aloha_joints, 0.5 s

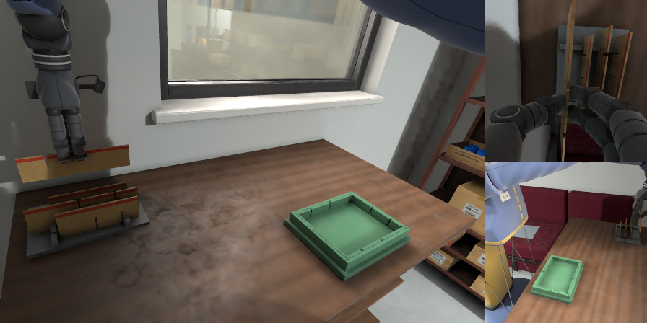R joints 111 -18 -126 47 -71 43 -22, 904 267 148, 0 0 -100, -100 3 0, 0, tips 0 -9 175, 15 9 177, -15 9 177. Torso joints 629. Camera 264 282 447, 70 -54 -46, -56 -82 11
[1.936, -0.322, -2.196, 0.821, -1.239, 0.747, -0.385, 0.00, 0.000, -0.009, 0.175, 0.015, 0.009, 0.177, -0.015, 0.009, 0.177, 0.629]

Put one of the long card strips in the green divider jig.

[1.946, -0.301, -2.179, 0.857, -1.240, 0.730, -0.373, 0.00, 0.000, -0.006, 0.173, 0.015, 0.006, 0.176, -0.015, 0.007, 0.176, 0.629]
